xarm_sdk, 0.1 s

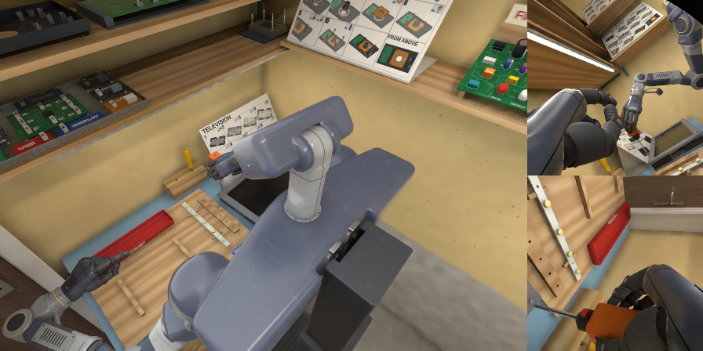R 542 -163 1017, 71 -5 -70, 0 100 -7, 36, tips 15 20 125, 21 71 125, 4 71 125, -13 70 122, -27 68 109. L 426 306 1044, 2 -84 -54, -1 54 -84, 0, tips 33 -78 95, 28 -109 122, 5 -40 64, -10 -37 59, -22 -38 55. Base. Camera -147 290 1828, 49 -50 -72, -72 -70 -1
right.set_servo_cartesian([541.8, -163.0, 1016.8, -174.3, 45.2, -175.9])
right.set_gripper_position(318)
right.move_thumb(15.2, 19.6, 124.7)
right.move_index(21.3, 70.6, 125.4)
right.move_middle(4.1, 70.5, 125.2)
right.move_ring(-12.8, 69.5, 121.9)
right.move_little(-27.2, 68.3, 108.8)
left.set_servo_cartesian([425.6, 305.6, 1044.2, -122.8, 0.1, -178.8])
left.set_gripper_position(0)
left.move_thumb(32.9, -78.4, 94.7)
left.move_index(28.3, -109.3, 121.6)
left.move_middle(5.3, -40.1, 64.0)
left.move_ring(-9.6, -37.4, 58.6)
left.move_little(-21.8, -37.7, 54.8)
base.move(0.0, 0.0, 0.0)

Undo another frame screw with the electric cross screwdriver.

right.set_servo_cartesian([537.6, -161.5, 1015.4, -174.3, 45.2, -175.9])
right.set_gripper_position(182)
right.move_thumb(12.6, 58.4, 111.3)
right.move_index(20.8, 50.5, 119.4)
right.move_middle(3.9, 61.9, 123.0)
right.move_ring(-12.2, 64.3, 120.9)
right.move_little(-26.9, 64.5, 107.8)
left.set_servo_cartesian([425.5, 305.7, 1044.1, -122.8, 0.1, -178.8])
left.move_thumb(33.0, -77.7, 95.2)
left.move_middle(5.5, -40.2, 64.6)
left.move_ring(-9.5, -37.4, 59.3)
left.move_little(-22.3, -37.4, 55.3)
base.move(-0.1, 0.0, 0.0)
